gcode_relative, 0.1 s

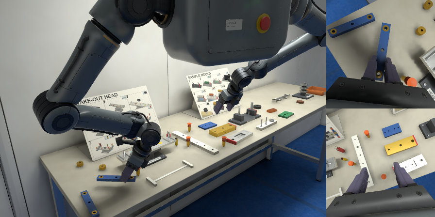R 341 -305 195, 53 0 -85, 0 -100 0, 66. L 238 242 55, 27 44 -86, 85 -53 0, 23. Base. Camera -585 478 618, 85 -42 -33, -45 -89 -3

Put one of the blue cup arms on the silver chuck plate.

T2 G91 G1 X7.3 Y-13.6 Z19.2 A-0.4 B0.2 C-1.9 S1.1
